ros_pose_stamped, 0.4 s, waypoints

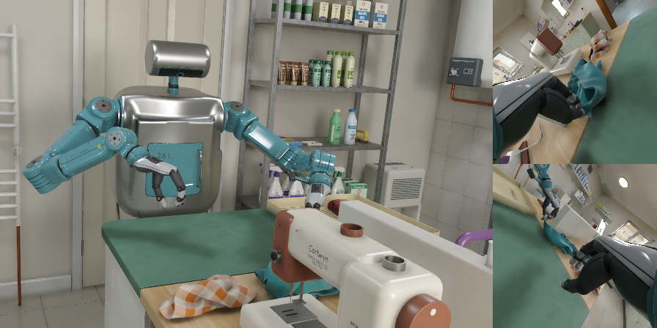R 542 -137 1004, 27 21 -94, 75 57 34, 35, tips 15 22 124, 21 72 126, 4 72 126. L 691 216 940, 18 -10 -98, -81 55 -20, 0, tips 15 -36 124, 21 -50 126, 5 -48 123. Base. Camera 1829 -558 1417, -88 43 -21, 43 90 7
right_pose: {position: {x: 0.5416, y: -0.1371, z: 1.0042}, orientation: {x: 0.439, y: 0.881, z: 0.156, w: 0.077}}
right_gripper: {position: 0.0355}
right_thumb: {thumb_x: 0.0150, thumb_y: 0.0215, thumb_z: 0.1244}
right_index: {index_x: 0.0214, index_y: 0.0717, index_z: 0.1255}
right_middle: {middle_x: 0.0039, middle_y: 0.0723, middle_z: 0.1255}
left_pose: {position: {x: 0.6909, y: 0.2164, z: 0.9404}, orientation: {x: -0.469, y: 0.878, z: -0.084, w: 0.055}}
left_gripper: {position: 0.0000}
left_thumb: {thumb_x: 0.0154, thumb_y: -0.0361, thumb_z: 0.1244}
left_index: {index_x: 0.0210, index_y: -0.0502, index_z: 0.1256}
left_middle: {middle_x: 0.0048, middle_y: -0.0483, middle_z: 0.1232}
base: {forward: 0.0000, left: 0.0000, turn_left: 0.000}

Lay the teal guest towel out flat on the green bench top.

right_pose: {position: {x: 0.5416, y: -0.1371, z: 1.0042}, orientation: {x: 0.440, y: 0.881, z: 0.156, w: 0.077}}
right_gripper: {position: 0.0354}
right_thumb: {thumb_x: 0.0149, thumb_y: 0.0211, thumb_z: 0.1246}
right_index: {index_x: 0.0213, index_y: 0.0723, index_z: 0.1255}
right_middle: {middle_x: 0.0038, middle_y: 0.0722, middle_z: 0.1250}
left_pose: {position: {x: 0.6692, y: 0.2057, z: 0.9598}, orientation: {x: -0.468, y: 0.874, z: -0.112, w: 0.060}}
left_thumb: {thumb_x: 0.0194, thumb_y: -0.0701, thumb_z: 0.1084}
left_index: {index_x: 0.0187, index_y: -0.0270, index_z: 0.1135}
left_middle: {middle_x: 0.0047, middle_y: -0.0409, middle_z: 0.1197}
base: {forward: 0.0000, left: 0.0002, turn_left: 0.000}
